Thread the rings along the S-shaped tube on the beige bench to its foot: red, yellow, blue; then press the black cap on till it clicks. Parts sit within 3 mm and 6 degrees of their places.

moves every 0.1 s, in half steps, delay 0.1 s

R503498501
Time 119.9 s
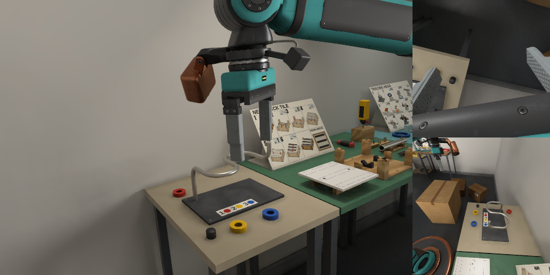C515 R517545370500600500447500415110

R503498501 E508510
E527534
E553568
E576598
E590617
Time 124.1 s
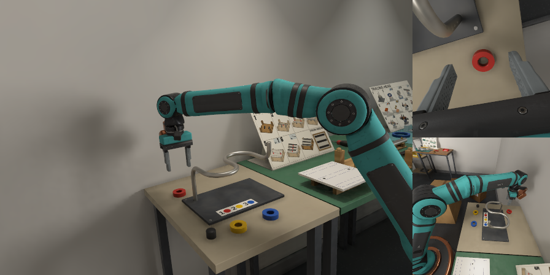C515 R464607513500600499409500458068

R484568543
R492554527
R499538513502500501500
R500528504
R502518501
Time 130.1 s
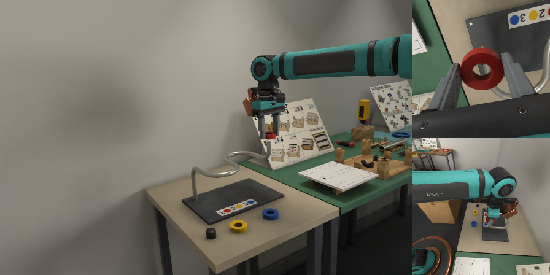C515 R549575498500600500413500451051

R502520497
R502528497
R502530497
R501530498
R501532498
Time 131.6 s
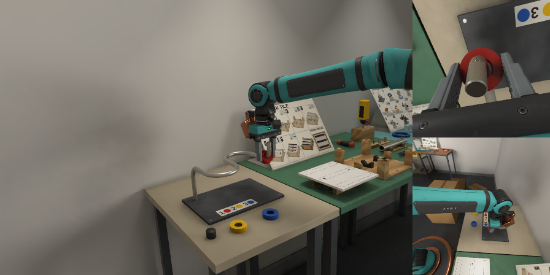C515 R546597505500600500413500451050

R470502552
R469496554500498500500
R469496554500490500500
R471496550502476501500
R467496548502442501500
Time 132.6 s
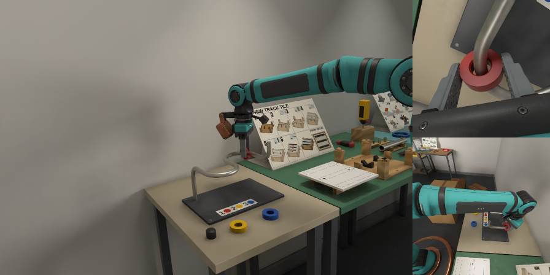C515 R528598525500600500484500401050

R436492494500374500500
R438492484502374500500
R443492470502372500500
R450492460500372500500
R458492449500372500500
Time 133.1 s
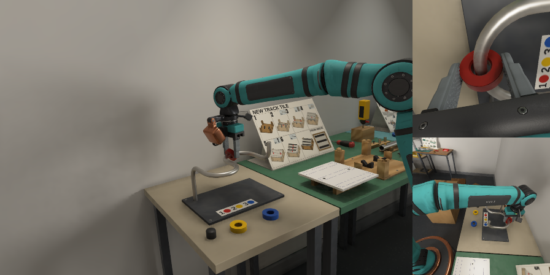C515 R514598521500600501580500440050

R467492443500374500500
R481492437500374500500
R492492435500376500500
R503492437500384500500
R513494441498402500500
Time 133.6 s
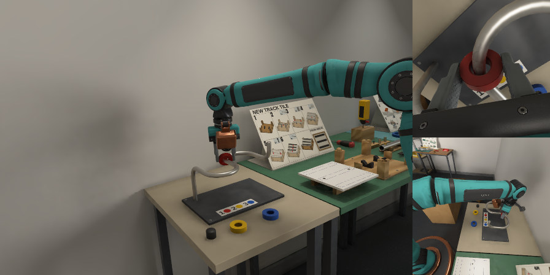C515 R510598509499600501597500523050

R521494443498436500500
R529494445
R530494446500502500500
R528494445500524500500
R526494444500558500500
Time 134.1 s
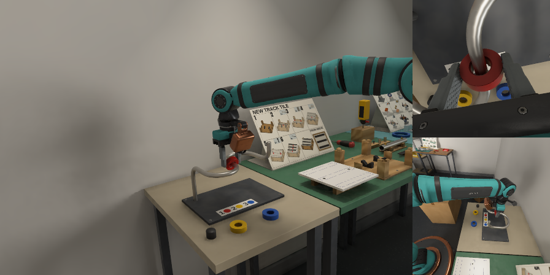C515 R516598496499600500590500544050

R522494442500590500500
R512494438500612500500
R503494437500618500500
R491494440498620500500
R482494442498620502500
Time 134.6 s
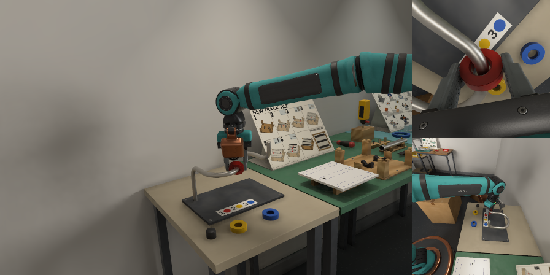C515 R518598483500600501594500465050

R470494447499620503500
R461494451501620502500
R452494462500620500500
R446494472499620502500
R443494485499622502500
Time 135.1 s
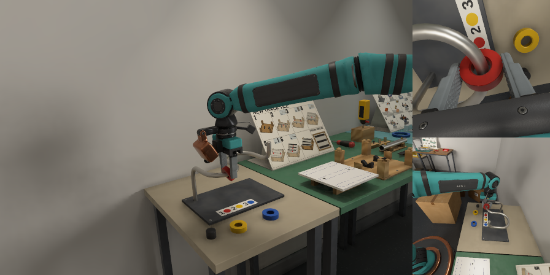C515 R507598473500600500518500402050

R439494495499624502500
R439494507500626502500
R440494519500626502500
R448494527500620500500
R457494533500608500500
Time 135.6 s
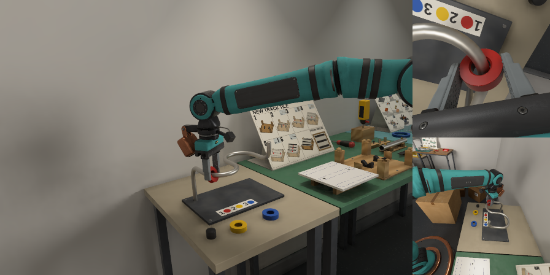C515 R495598475500600500436500423050

R464494541500578500500
R468494549502544501500
R471494555
R471494557
R471494555
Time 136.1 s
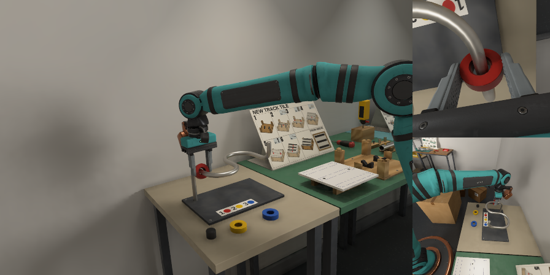C515 R487598486500600500413500451050

R472496553
R475502548
R475514544
R480526535
R484538528
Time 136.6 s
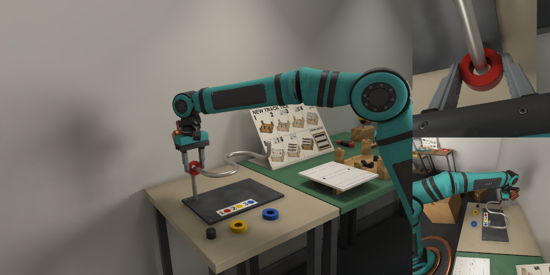C515 R481600496500600500413500450050

R493544517500500500500
R499550506498500499500
R502556501483500490500
R503558495456500475500
R503562495436500464500
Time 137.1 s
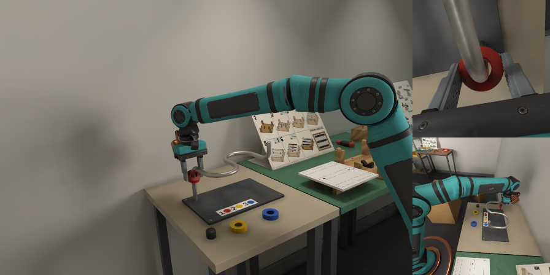C515 R480612499509598485413500451050

R504558493425498458500
R505552498437498465500
R505552498460500477500
R505546499483500490500
R504538498
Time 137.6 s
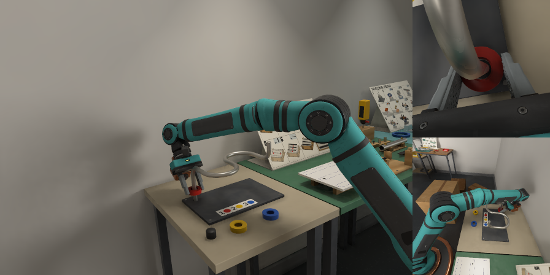C515 R480625498527584453413500450050

R501528498
R500520500
R500510500
R501504498
hold
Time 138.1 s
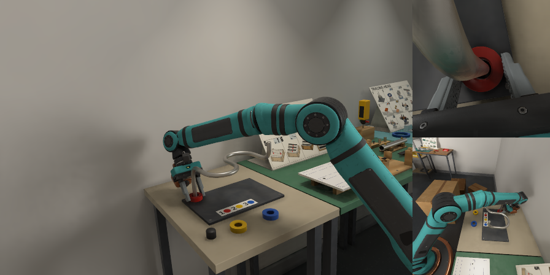C515 R480628499527584453413500450050

hold
hold
R503498499500500500518
hold
hold
hold
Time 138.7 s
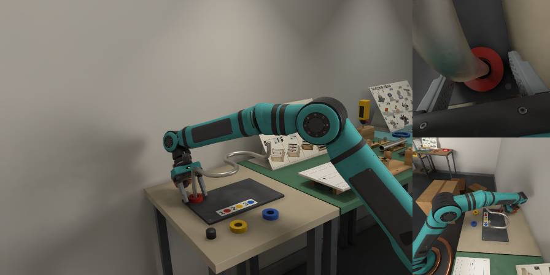C515 R480629498527584453413500450068

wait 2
R498488503
R494474510
R489452519
R486432524502500501500
R484402528510498506500
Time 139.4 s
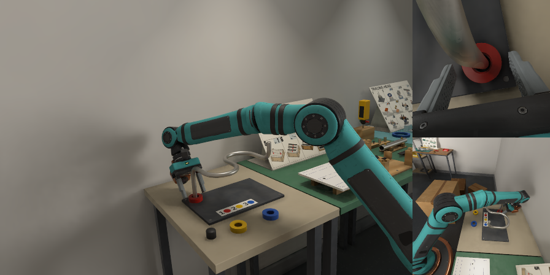C515 R478622502527584453413500450068

R484376528521494512500
R494358515534488522500
R505360499544482528500
R527388467545476530500
R544422443542474530500
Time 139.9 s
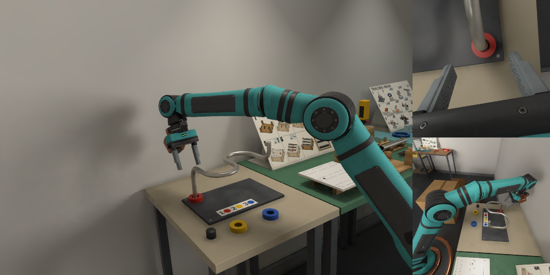C515 R479592502514597481420500440068

R560458415536470528500
R573478397530468526500
R583492381522464521500
R590496373510462512500
R595498370503462506500
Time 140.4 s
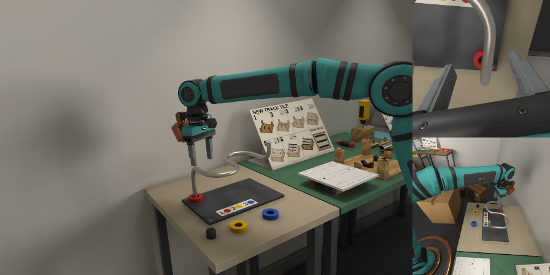C515 R494589480500600500436501423068

R593498368500464500500
R593500370500464500500
R592500371499464498500
R583512388497468499500
R565530412497474499500
